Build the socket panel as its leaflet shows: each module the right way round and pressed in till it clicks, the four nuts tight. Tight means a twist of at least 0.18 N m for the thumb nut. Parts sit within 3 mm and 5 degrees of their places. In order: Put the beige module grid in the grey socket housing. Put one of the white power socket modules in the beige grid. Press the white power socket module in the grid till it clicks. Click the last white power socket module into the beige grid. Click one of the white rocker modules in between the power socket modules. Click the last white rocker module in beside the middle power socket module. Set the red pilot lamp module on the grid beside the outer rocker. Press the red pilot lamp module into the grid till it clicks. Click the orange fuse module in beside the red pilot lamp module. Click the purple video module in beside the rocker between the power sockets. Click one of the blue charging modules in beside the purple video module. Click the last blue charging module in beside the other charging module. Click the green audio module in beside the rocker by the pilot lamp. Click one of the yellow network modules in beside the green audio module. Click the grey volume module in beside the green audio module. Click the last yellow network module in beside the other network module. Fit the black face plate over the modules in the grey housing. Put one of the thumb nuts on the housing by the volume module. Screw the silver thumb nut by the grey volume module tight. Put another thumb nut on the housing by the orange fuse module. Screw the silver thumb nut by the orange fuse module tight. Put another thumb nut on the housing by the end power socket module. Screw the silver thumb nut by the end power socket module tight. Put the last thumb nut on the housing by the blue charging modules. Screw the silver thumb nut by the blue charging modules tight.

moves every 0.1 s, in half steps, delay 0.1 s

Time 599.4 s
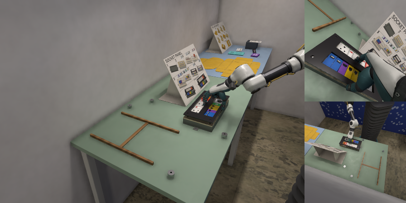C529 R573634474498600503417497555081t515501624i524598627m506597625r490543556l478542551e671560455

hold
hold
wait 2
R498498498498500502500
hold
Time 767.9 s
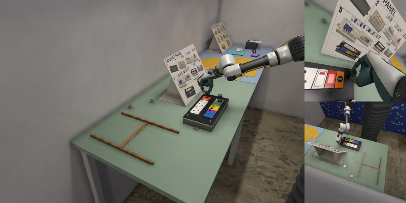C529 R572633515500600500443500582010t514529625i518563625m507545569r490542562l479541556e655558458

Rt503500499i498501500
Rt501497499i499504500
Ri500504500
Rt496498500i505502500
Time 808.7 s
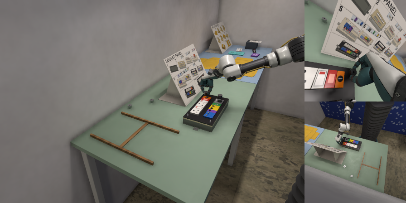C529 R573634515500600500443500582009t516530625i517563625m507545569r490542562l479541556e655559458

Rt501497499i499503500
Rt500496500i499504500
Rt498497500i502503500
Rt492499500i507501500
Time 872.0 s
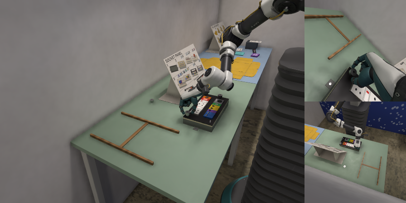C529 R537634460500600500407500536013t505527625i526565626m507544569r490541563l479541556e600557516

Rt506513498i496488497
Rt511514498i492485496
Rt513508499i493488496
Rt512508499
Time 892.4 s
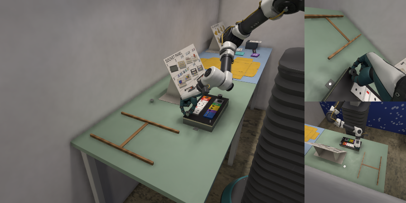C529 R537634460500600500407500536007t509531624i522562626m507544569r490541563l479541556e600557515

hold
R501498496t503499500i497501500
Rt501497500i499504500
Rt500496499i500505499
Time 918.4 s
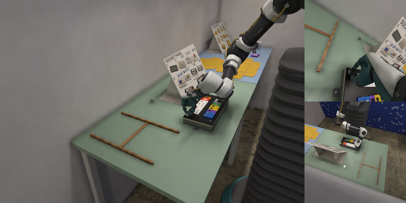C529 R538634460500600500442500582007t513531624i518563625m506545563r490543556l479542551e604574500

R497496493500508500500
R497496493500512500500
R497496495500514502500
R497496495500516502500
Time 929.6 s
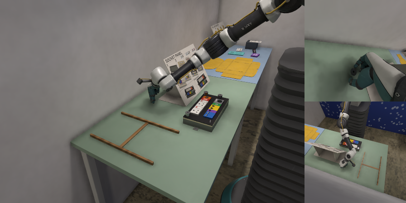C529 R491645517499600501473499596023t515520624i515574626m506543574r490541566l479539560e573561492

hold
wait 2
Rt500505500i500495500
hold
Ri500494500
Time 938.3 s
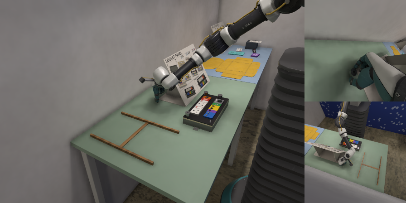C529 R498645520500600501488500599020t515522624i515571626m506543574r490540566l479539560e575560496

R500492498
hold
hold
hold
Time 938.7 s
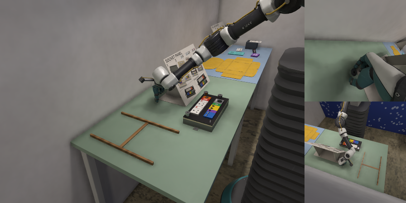C529 R498645520500600501488500599020t515522624i515571626m506543574r490540566l479539560e575559496

hold
Rt501505500i500495500
hold
Rt500505500i500494500
Rt500504500i500494500
Rt500504500i500494500
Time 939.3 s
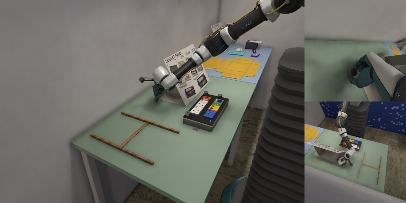C529 R498645520500600501488500599014t515526624i515567626m506543574r490540566l479539560e575559496

Rt500501500i500498499
Rt501505499i501494498m500500499r500500499l500500499
Rt500507498i501493497m500500497r500500497l500500497
Rt501508498i501492498l501500497
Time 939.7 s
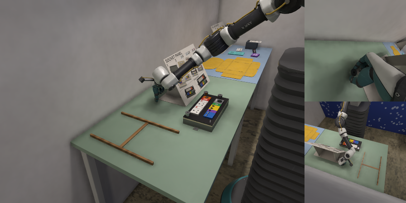C529 R498645520500600501488500599012t515527625i515564625m506543574r490540566l479539560e575559496

R503494497m500500497r500500497
Ri501493499m500500497r500500497l501501498
Rm500500497l500500498
Rt500505499i500495499m500500497r500500497l500500498
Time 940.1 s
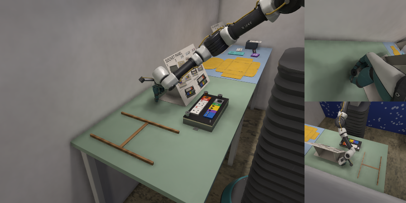C529 R498645519500600500488500599011t515528624i515564625m506544570r490540562l479539556e575559496

R502492498t500504499i500496499m500500497r500501498l500501498
R500480498m500500499l500501499
R501468496t501505499
R500456490505494497500r499500501l500500501
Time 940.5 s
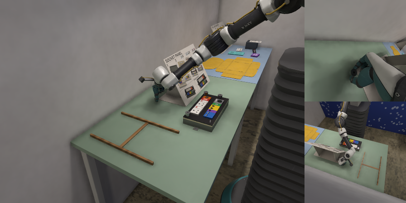C529 R498644520500600501488499599011t515527624i515564626m506544567r491541560l479540554e575559497

R502452484508486492500
R499450475513480488500
R499450469516476485500
R502456464518472483500
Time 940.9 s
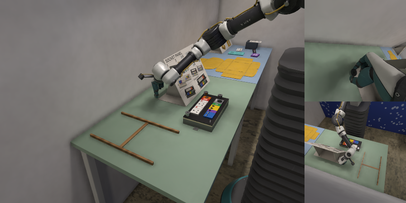C529 R498636517504600506480495598011t515527624i515564626m506544567r490541561l479540555e574552502

R504460462518470485500
R511470459516470485500
R516474456513470487500
R521478453513468487500
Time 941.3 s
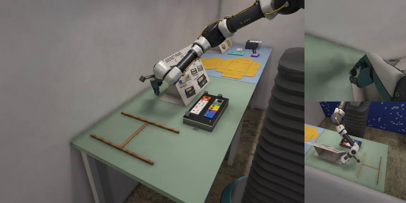C529 R498629511512598519461487591011t515527624i515564626m506544567r490541561l478540555e573550504

R524482454513466488500
R531488454513466488500
R534492450511466488500
R538496447508466490500
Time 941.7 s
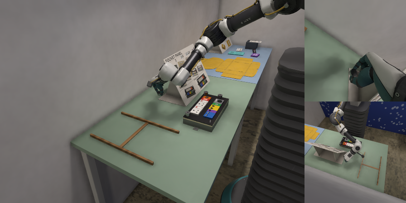C529 R503626503514594530440484579011t515527624i515564626m506544567r490541561l478540555e575549506

R543498446506466491500
R549498445506464491500
R551496444504464493500
R554498440502464492500
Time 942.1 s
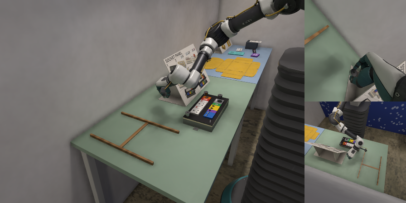C529 R510626493512592538423485562011t515527624i515564626m506544567r490541561l478540555e580551508

R555498438499464494500
R559500439497464495500
R559498437493466496500
R560496440491468496500
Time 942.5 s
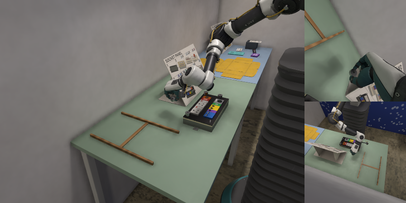C529 R521626481506591541409488541011t515527624i515564626m506544567r490541561l478540555e587554511

R560494440489470495500
R560494442487472495500i501495499
R560494440484474497500t501506499r500501499
R560494442484476497500l500500499
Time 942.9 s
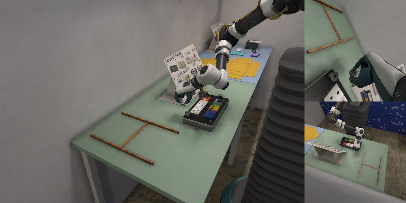C529 R532626470500594535403492522011t515527624i515564626m506544567r490541561l478540555e595556514

R562494442482478498500m500500499
R562492442480480498500t500505499
R562492444478484497500t500504499
R557490447479486495500m500500501l501500501
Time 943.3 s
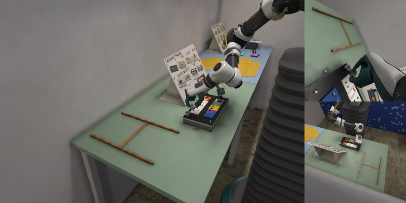C529 R544625459497597523400495507011t515528624i515564626m506544567r490542560l478540554e607561515

R555492453479488495500t501504499i500496499
R550492458478490497500
R546494461480494498500
R538500467482496496500
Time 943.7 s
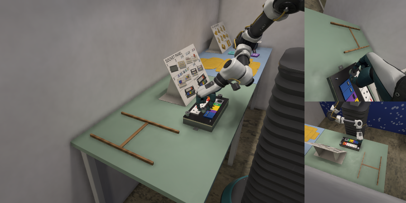C529 R554623449498600509400498499011t515528624i515564626m506544567r490542560l479540555e619564514

R528510474486496497500
R516520483
R508524492
R503522495
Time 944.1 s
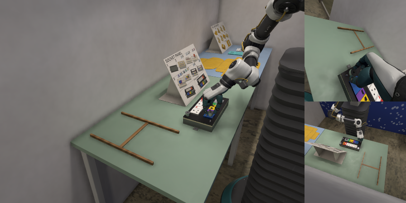C529 R560625444499600500400499497011t515528624i515564626m507544568r490542560l479540555e629567512

R501516496
R501508496
hold
hold
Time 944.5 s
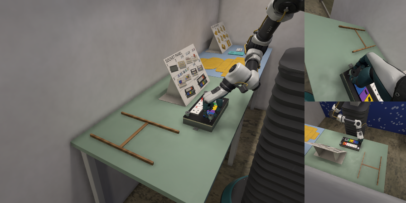C529 R560629444499600500400499497011t515528624i515564626m507544568r490542560l479540555e631569509

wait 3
R498498498
R499500496
R499500496
hold
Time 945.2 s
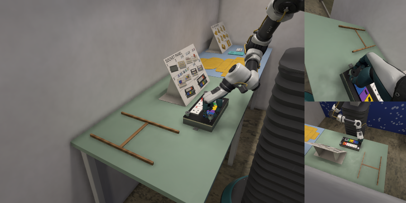C529 R560629444499600500400499497011t515528624i515564626m507544568r490542560l479540555e631569510

hold
R500498498
R502500498
R502502498500500502500
R504502499
hold
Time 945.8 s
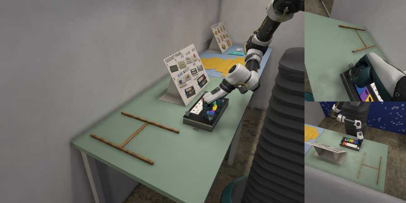C529 R560630444499600499400499497011t515528624i515564626m507544568r490542560l479540555e632569509

hold
R501498496
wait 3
R501498496
R501500496
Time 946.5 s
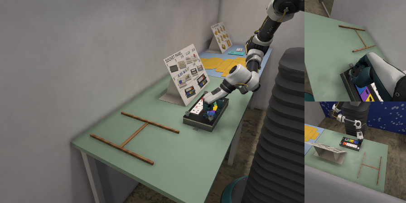C529 R561630444498600499400498497011t515528624i515564626m507544568r490542560l479540555e633569509

hold
R500502498
hold
hold
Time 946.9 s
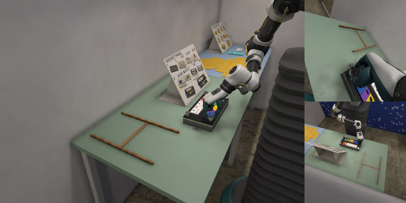C529 R561631444498600499400498497011t515528624i515564626m507544568r490542560l479540555e633569509

R501500496
Rt500504499i501495498
R502502498
hold
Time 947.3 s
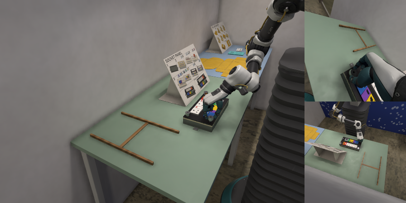C529 R561631444499600499400499497011t515528624i515564626m507544568r490542560l479540555e633570508

hold
R500500498
hold
R501502496
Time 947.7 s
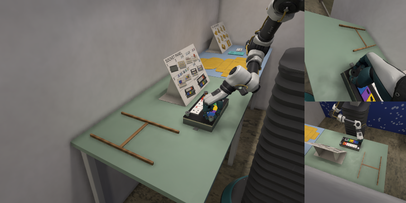C529 R561632444499600499400498497011t515527624i516563625m506544568r490542560l479540555e634569509

hold
R501502496
hold
R500500498
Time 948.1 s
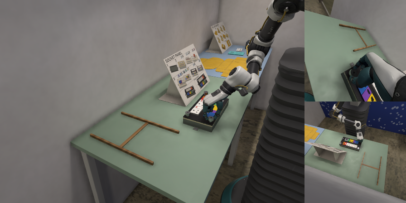C529 R561633444498600499400498497011t515527624i516563625m506544568r490542560l479540555e634570508

hold
hold
R500498498
hold
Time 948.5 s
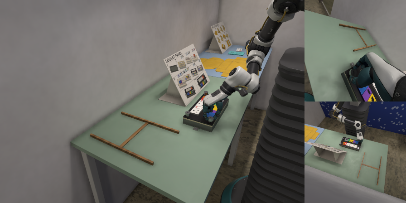C529 R561633444498600499400498497011t515527624i516563625m506544568r490542560l479540555e634570508

hold
R500498498t501509498i501492498
R500500498t501514497i502487497m500500499r500500499l500500499
Rm500500497r500501498l500501498
Rr500501497
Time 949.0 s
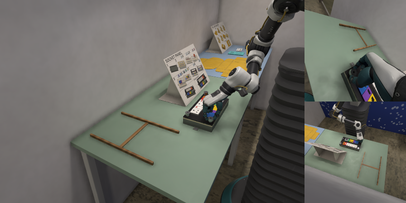C529 R561633444498600499400498497010t515529624i516563625m507544567r490542559l479540554e634570508

Rt501514496i502486496m500500497l500501498
Rt501517495i502483494m500501498
Rt502520493i503480492r500500499l500500499
Rt502523492i503477491m500501499l500500499
Rt502521493i503480493r500501499
Rt501508498i502493498m500500501r500500501l500500501
Rt500496500i500504500m500499503r500499502l500499502
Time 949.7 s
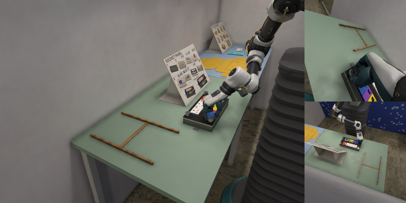C529 R561633444498600499400498497010t515529624i515563625m507545563r490543556l478542551e634570508

Rt499495500i502505500r500499503l501499503
Rt493497500i506503500m500500503r500499503
Rt487502500i511498500m500500502l501500502
Rt486506500i513494500m500500502r500500502
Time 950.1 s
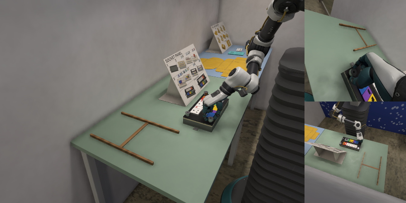C529 R561633444499600499400499497016t511525624i520567625m507544566r490542560l478541554e634570508

Rt491508500i509492500m500500502l500500501
Rt500510500i502491499l500500501
Rt508513499i495487497r500500501
Rt512515498i492485495m500500501l500500501
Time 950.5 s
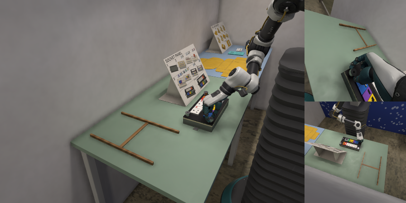C529 R561633444498600499400498497002t501534624i530558625m507544569r490542561l478541555e634570508

Rt513509499i493488496
Rr500500501
Rt512509498i493488495
Rt513510497i493488494m500500501
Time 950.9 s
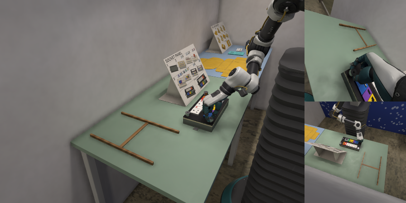C529 R561633444498600499400498497002t504534625i528558626m507544569r490542562l478541556e634570508

Rt513511496i493488494
Rt514513495i494487494
Rt513515495i495486494
hold
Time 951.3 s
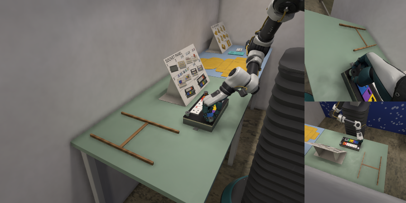C529 R561633444498600499400498497009t510529624i520562626m507544570r490542563l478541556e634570508

Rt510517495i499484495l500500501
Rt503499500i498500500
R499496494t502496500i498503500
Rt501495499i499504499
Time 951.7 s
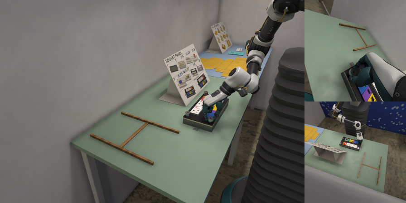C529 R561633444498600499400498497011t515528625i515564626m507544570r490542563l478541557e634570508

Rt497497499i504502499
Rt490501500i510500500
Rt485505500i514495500
Rt486508500i512493500
